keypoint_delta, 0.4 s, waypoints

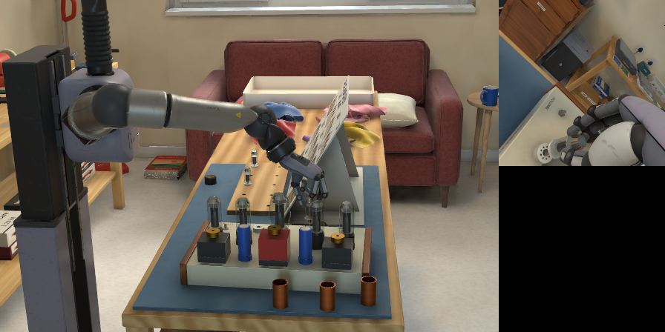R 109 596 1540, 2 100 0, 96 -1 -29, 11, tips 13 27 104, 20 51 105, 5 51 105, -8 37 46. Base. Camera 718, -1 31 95, 100 3 0

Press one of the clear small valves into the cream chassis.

R499510499511501498490501504t502516495i498492497m499490495r500500500 B500500500
